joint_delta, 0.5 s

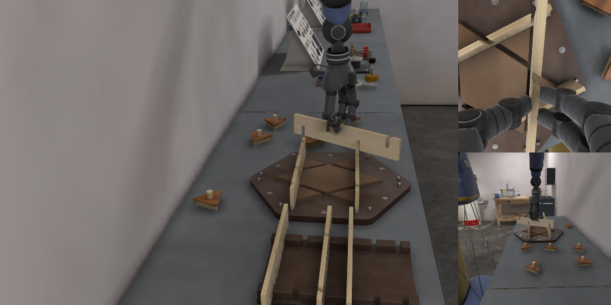R joints 106 31 -127 122 -62 0 -54, 602 -166 148, -5 -5 -100, -65 -75 7, 3, tips 0 -13 176, 15 12 178, -15 12 178. Torso joints 835. Camera 831 1173 669, 6 -91 -40, -100 -3 -7

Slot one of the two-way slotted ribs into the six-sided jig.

R488503509497491492497497t500525488i500482492m500480491
